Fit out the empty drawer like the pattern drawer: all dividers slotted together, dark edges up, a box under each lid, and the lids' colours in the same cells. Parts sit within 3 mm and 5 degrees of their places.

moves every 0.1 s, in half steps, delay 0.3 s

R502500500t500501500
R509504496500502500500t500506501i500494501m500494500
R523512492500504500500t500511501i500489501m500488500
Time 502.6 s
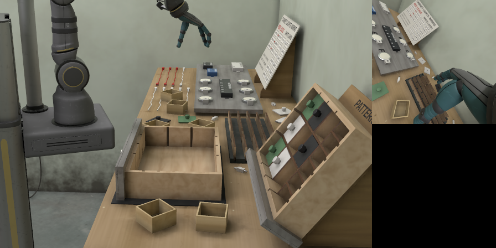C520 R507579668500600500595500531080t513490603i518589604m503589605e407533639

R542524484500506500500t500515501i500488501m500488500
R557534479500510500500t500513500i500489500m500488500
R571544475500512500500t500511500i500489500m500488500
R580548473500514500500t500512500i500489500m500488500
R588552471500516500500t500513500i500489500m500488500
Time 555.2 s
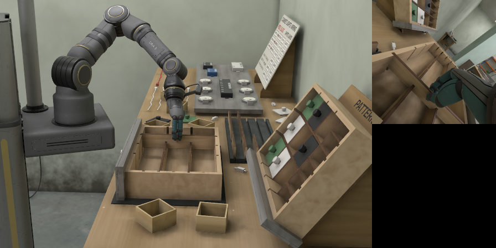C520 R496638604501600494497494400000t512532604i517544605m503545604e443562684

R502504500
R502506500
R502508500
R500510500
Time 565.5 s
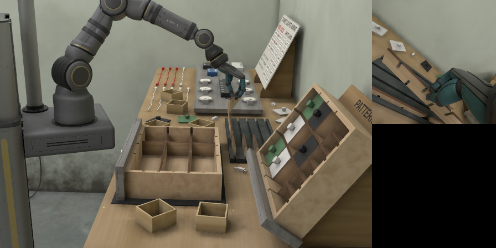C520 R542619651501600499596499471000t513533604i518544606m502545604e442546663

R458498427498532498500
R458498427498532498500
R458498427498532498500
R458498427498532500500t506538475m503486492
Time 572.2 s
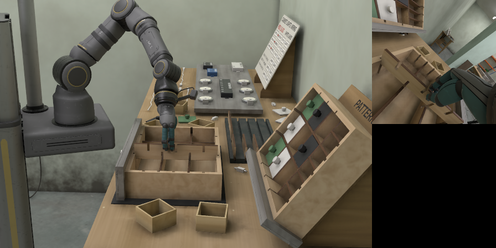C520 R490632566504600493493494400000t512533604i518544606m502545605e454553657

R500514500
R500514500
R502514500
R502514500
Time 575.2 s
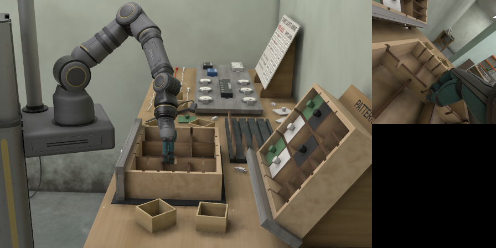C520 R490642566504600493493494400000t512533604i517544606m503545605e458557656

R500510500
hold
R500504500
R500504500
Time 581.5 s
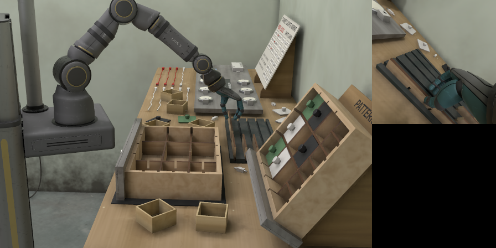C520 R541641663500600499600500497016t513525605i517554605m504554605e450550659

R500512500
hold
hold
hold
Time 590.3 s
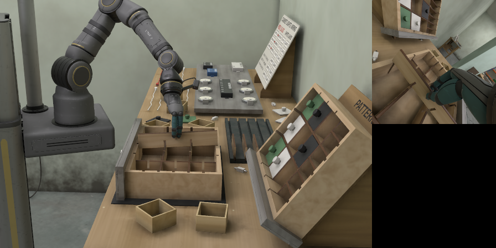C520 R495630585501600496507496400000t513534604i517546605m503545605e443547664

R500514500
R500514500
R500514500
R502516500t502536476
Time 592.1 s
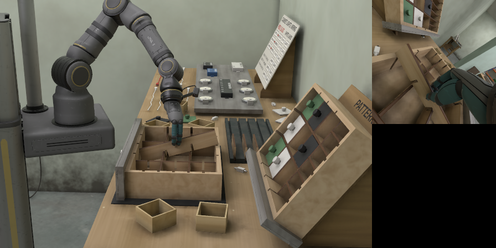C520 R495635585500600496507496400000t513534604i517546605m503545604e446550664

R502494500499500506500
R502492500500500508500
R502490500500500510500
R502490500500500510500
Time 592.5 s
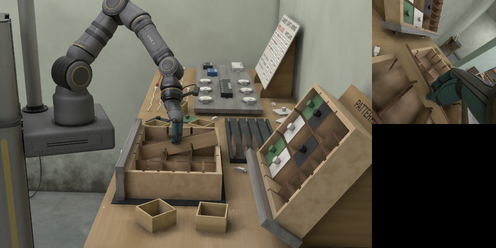C520 R495634585499600496507496400000t513534604i517546605m503545604e446549664

R504488499500500512500
R504488499500500512500
R504486499501500514500
R504488499501500514500
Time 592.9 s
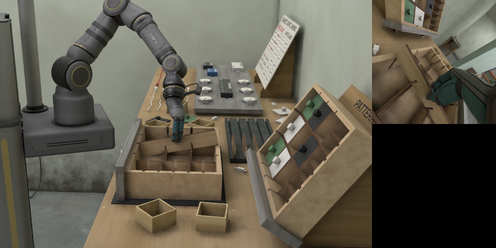C520 R495633585493600495507496400000t513534604i517546605m503545604e446550664

R504488499501500514500
R504488499500500512500
R502488500500500512500
R502488498500500512500
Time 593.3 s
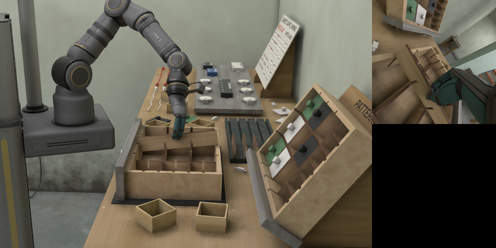C520 R495631585486599496508497400000t513534604i517546605m503545604e447550664

R500490498500500512500
R502490500500498510500
R500492500502498510500
R500494500501500508500
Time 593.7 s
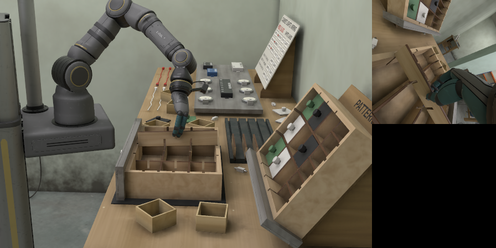C520 R495628585479598496508498400000t513534604i517546605m503545604e449551663

R500496500
R500496500499502504500
R500496500498502502500
R502498498
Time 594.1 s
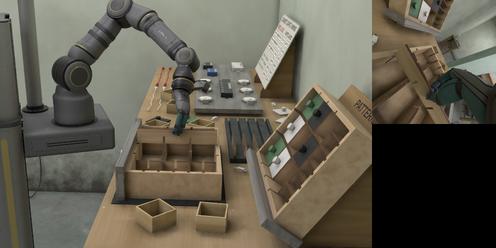C520 R495627585473596496508499400000t512534604i517546604m503545604e449551662

hold
hold
hold
hold
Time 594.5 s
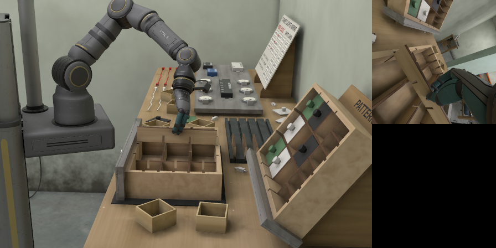C520 R495627585472596496507498400000t512533604i517546604m503545604e450552663

hold
hold
hold
Rt504537477i499476486m501482487
hold
R502502500
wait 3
R502498500500502498500
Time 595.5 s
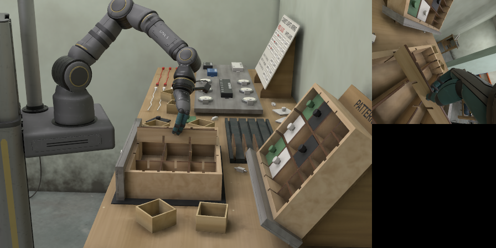C520 R495627585472596496507498400000t512533604i517545604m504545604e450552662

R502498500501504496500
R502498500501506496500
R502500500501506496500
hold
R502500500500502498500
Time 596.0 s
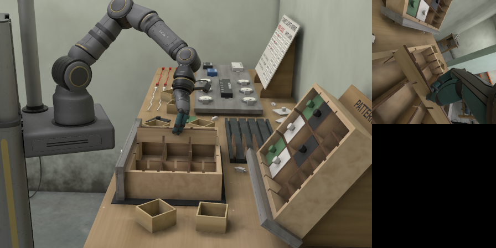C520 R495627585474596497506498400000t512533604i517545604m504545604e450552662

hold
hold
R500500500
hold
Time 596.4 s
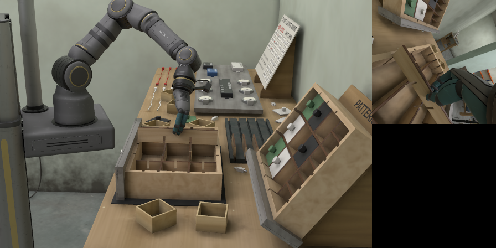C520 R495627585475597497504498400000t512533604i517545604m504544604e450552662

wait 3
R500500498
R500502498502500498500
R500504498501500496500
R500504498501500496500
R498504500501500496500
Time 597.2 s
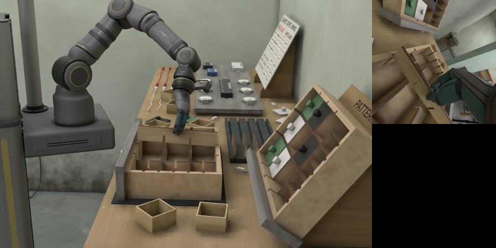C520 R495627585475597497504498400000t512533604i517545604m504544604e450552662

R498506498503500495500
R498506498503500493500
R498506498
R498504500501500496500
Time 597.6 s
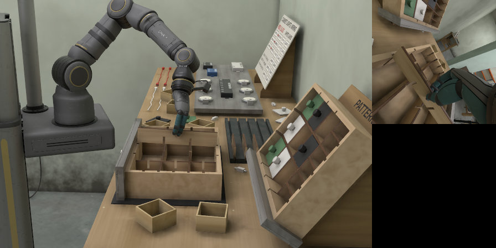C520 R495628585478597498504499400000t512533604i517545604m504544604e450552662

R500502500
R500500500502500498500
hold
hold
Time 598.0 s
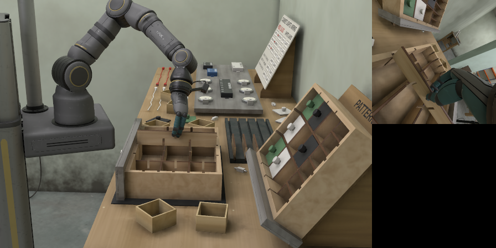C520 R495629585481598499504500400000t512533604i517545604m504544604e449551662

hold
Rt505538476i499477487m501483488
hold
hold
R502500500
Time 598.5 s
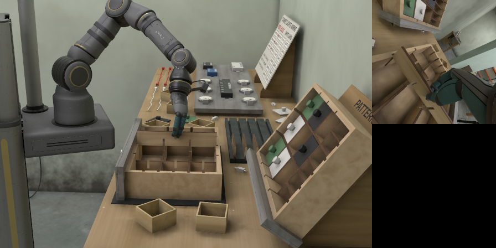C520 R495629585482598500504501400000t512533604i517545604m504544604e449550661

R502502500
R502506500
R502510500
R500512500
R500514500
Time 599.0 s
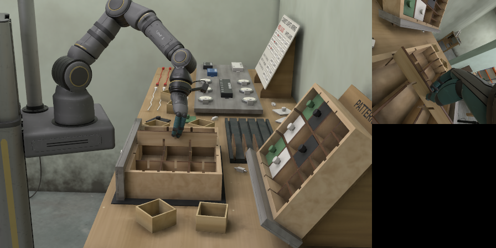C520 R495629585482598500504501400000t513533604i517545605m503544604e449550661

R500514500
R502514500
R502514500
R502514500
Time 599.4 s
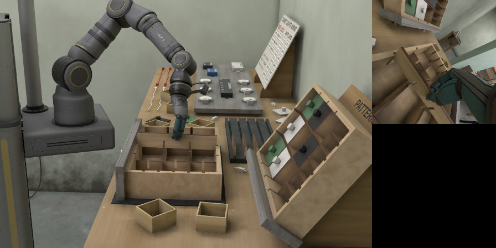C520 R495631585481598500504501400000t513533604i517545605m503544604e450551661

R500514500
R500514500
R500514500
R502514500
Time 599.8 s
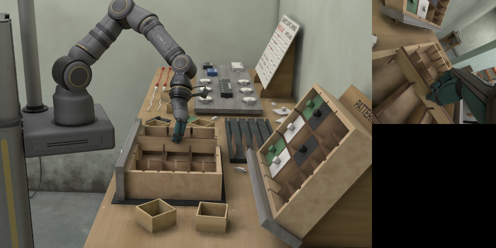C520 R495634585482598500504501400000t513533604i517545605m503544604e451552661

R502512500
R500510500
R500508500
hold
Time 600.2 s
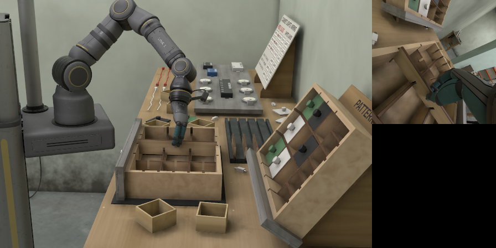C520 R495636585482598500504501400000t513533604i517545605m503544604e452553662

hold
hold
hold
hold
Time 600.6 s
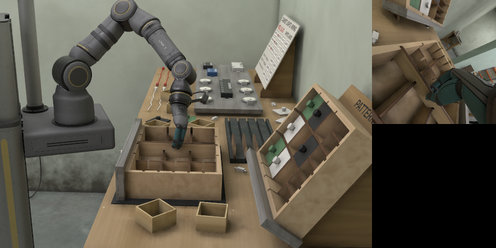C520 R495638585482598500504501400000t513533604i517545605m503544604e453554662

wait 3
R500502500
hold
R500504500
hold
R500504500
hold
R500504500
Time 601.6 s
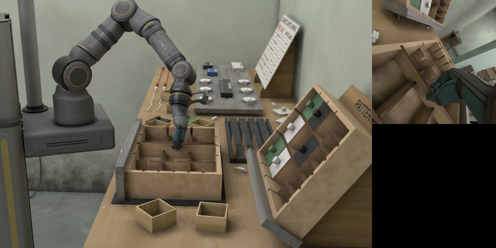C520 R495638585482598500504501400000t513533604i517545605m503544604e453554662

R502506500i499477486m501484489
R502510500
R500500500
hold
hold
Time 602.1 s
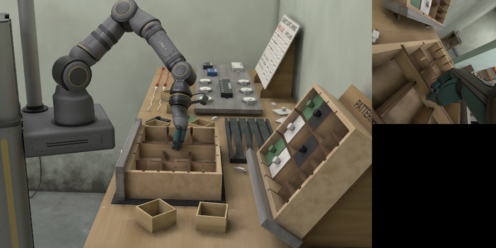C520 R495639585482598500504501400000t513533604i517545604m504544604e453554662

hold
hold
R502500500
hold
hold
R500498500502500500500
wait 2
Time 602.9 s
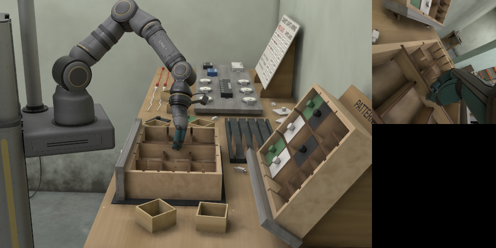C520 R495639585482598500504501400000t513533604i517545604m504544603e453554661

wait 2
R502500500
R502502500
hold
R500502502
R500504502
hold
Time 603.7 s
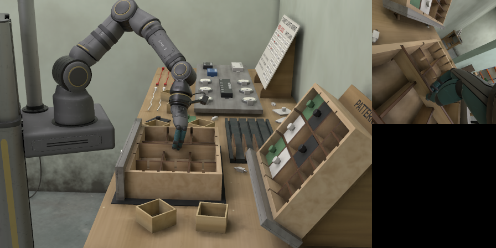C520 R495639585482598501504502400000t513533604i517545604m504544603e453554661

R500506500
R500500500
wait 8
Rt505539475m501484490
hold
hold
hold
hold
hold
hold
hold
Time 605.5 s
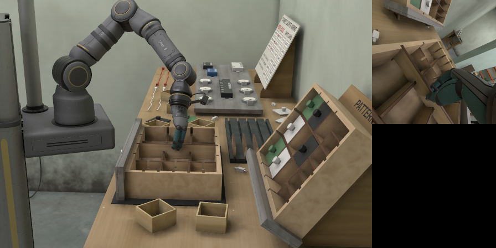C520 R495639585482598501504502400000t513533604i517545604m503544604e453554661

hold
hold
R500498500504500499500
R500494500506500501500
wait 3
R500500502
hold
